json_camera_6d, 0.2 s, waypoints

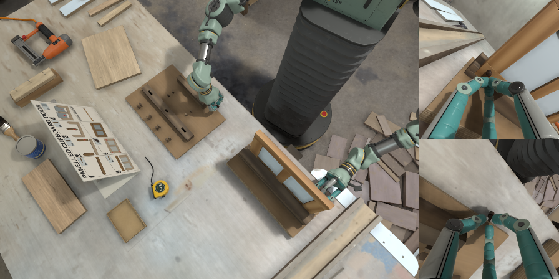R 26 -168 1251, 28 29 92, 76 51 -40, 13, tips 0 -15 146, 12 7 146, -12 8 147. L 425 227 1034, -76 64 -12, -24 -46 -85, 0, tips 0 5 145, 4 -4 147, -6 -3 146. Base. Camera 1157, -4 -34 -94
{"right": {"position": [0.026, -0.168, 1.251], "rotation": [0.584, -0.808, 0.076, 0.761, 0.514, -0.396], "gripper": 0.013, "thumb": [0.000, -0.015, 0.146], "index": [0.012, 0.007, 0.146], "middle": [-0.012, 0.008, 0.147]}, "left": {"position": [0.425, 0.227, 1.034], "rotation": [0.602, 0.619, -0.505, -0.245, -0.459, -0.854], "gripper": 0.000, "thumb": [0.000, 0.005, 0.145], "index": [0.004, -0.004, 0.147], "middle": [-0.006, -0.003, 0.146]}, "base": [0.000, 0.000, 0.000]}

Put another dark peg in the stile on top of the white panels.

{"right": {"position": [0.028, -0.167, 1.255], "rotation": [0.584, -0.808, 0.076, 0.761, 0.514, -0.396], "gripper": 0.013, "thumb": [0.000, -0.015, 0.146], "index": [0.012, 0.008, 0.146], "middle": [-0.012, 0.007, 0.146]}, "left": {"position": [0.425, 0.227, 1.034], "rotation": [0.602, 0.619, -0.504, -0.244, -0.459, -0.854], "gripper": 0.036, "thumb": [0.000, -0.019, 0.129], "index": [-0.028, 0.016, 0.116], "middle": [0.024, 0.014, 0.118]}, "base": [0.000, 0.000, 0.000]}
